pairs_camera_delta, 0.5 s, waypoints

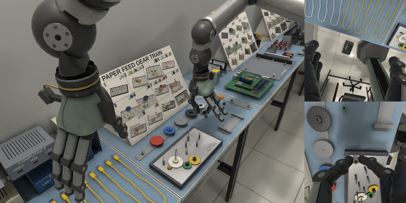R 196 37 881, 13 84 52, 81 21 -54, 7, tips 0 -12 145, 23 88 140, 0 12 147, -23 91 138. L -99 102 410, 5 83 55, 49 -50 71, 126, tips 0 76 145, 23 -74 147, 0 -74 147, -23 -74 147. Base. Camera 1426, -5 -83 -55

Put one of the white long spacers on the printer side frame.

R: position x=-69 y=+69 z=-89 rotation rx=-0.4 ry=-0.9 rz=-1.4 grip=-7 thumb thumb_x=+0 thumb_y=+4 thumb_z=-1 index index_x=+0 index_y=+5 index_z=-4 middle middle_x=+0 middle_y=-7 middle_z=-2 ring ring_x=+0 ring_y=+2 ring_z=-2 | L: position x=+0 y=+1 z=+0 rotation rx=+0.0 ry=+0.0 rz=-0.1 | base forward=+0 left=+0 turn_left=+0.0
